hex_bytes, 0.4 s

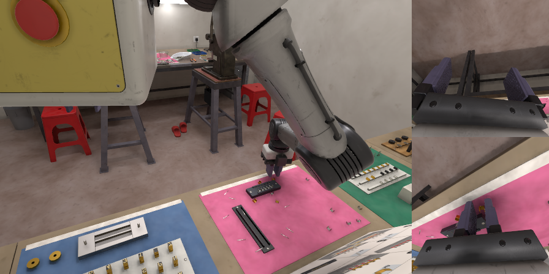R 263 525 662, 0 100 0, 100 0 9, 18. L -465 372 832, 0 100 0, 99 0 10, 94. Base. Camera 554, 2 51 86, 100 -3 0

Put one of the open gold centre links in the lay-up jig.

800803852800800800CE4800800800800800800000800800800
